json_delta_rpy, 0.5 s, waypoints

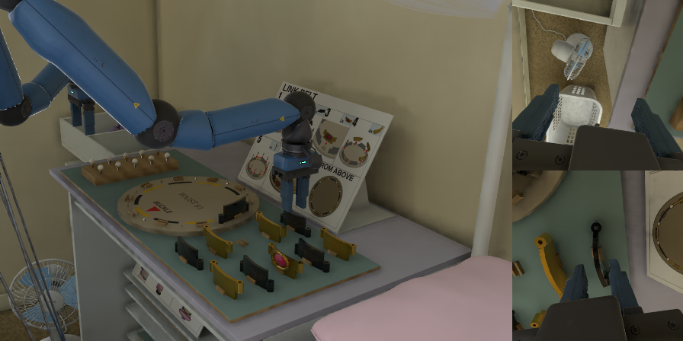R 629 -295 74, 0 0 -100, 100 0 0, 30. L 417 467 97, 0 0 -100, 0 -100 0, 94. Base. Camera -216 -1350 648, 54 77 -34, 82 -57 2

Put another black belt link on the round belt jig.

{"right": {"position": {"x": -0.8, "y": -0.1, "z": -29.3}, "rotation": {"roll": 0.0, "pitch": -0.1, "yaw": -0.7}}, "left": {"position": {"x": 0.1, "y": 0.0, "z": -0.1}}, "base": {"forward": -0.1, "left": 0.2, "turn_left": 0.0}}
